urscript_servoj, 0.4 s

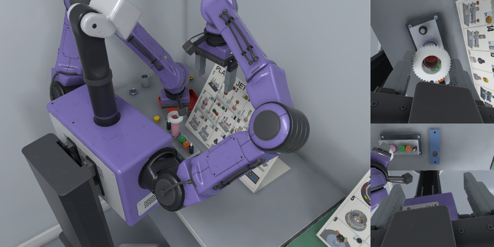R joints 152 37 75 103 9 -128 112, 342 -110 444, 0 0 -100, 0 -100 0, 94. L joints 159 7 46 127 -26 -60 139, 352 68 186, 13 15 -98, 78 -63 1, 59. Torso joints 824. Base. Camera -257 -594 1014, 51 51 -70, 71 -71 0
servoj([2.6544, 0.6387, 1.3116, 1.7998, 0.1559, -2.2427, 1.9518]) # right
rq_move(0) # right
servoj([2.7745, 0.1249, 0.8011, 2.2178, -0.4476, -1.0532, 2.4317]) # left
rq_move(96) # left
set_torso([0.824])
set_base([0.000, 0.000, 0.0000])

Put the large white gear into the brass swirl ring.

servoj([2.7541, 0.1008, 0.7891, 2.2161, -0.4657, -1.0258, 2.4312]) # left
rq_move(123) # left
set_base([0.000, 0.000, 0.0002])
